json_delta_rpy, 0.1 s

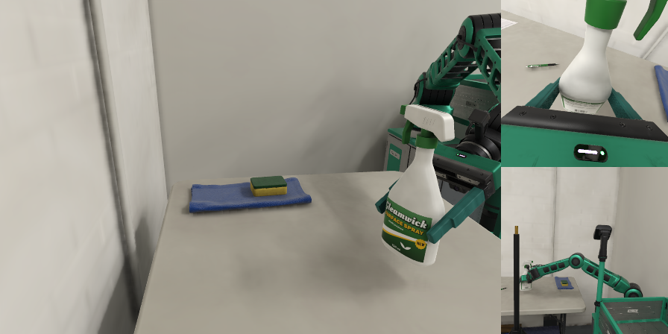R 786 718 860, 80 28 -53, 34 -94 0, 103. Camera 1121 1230 1169, -10 -93 -36, -99 11 0

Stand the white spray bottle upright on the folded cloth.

{"arm": {"position": {"x": 0.1, "y": 0.2, "z": 4.5}, "grip": 0.72}}
